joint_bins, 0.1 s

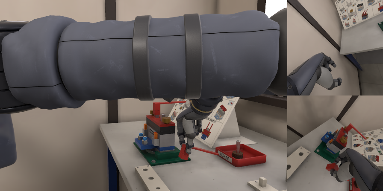R joints 98 65 -107 107 99 -43 -16, 522 -242 62, 1 -1 -100, 61 79 0, 4, tips 15 33 124, 16 61 125, 7 43 68, -10 41 60, -21 40 55. L joints 46 66 -23 117 65 -88 29, 510 341 173, 0 0 -100, -100 9 0, 24, tips 15 -20 124, 15 -74 126, 6 -43 74, -10 -40 66, -22 -39 59. Torso joints 581. Base. Camera -73 -542 308, 79 60 -15, 60 -80 0

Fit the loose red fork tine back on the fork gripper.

135 125 128 131 125 125 135 0 128 128 128 128 128 128 128 128 127 128 129 127 128 129 127 125 129 128 129 127 130 128 64 128 128 128 128 128 128 128 128 128 128 128 128 128 128 128 131 128 128 128
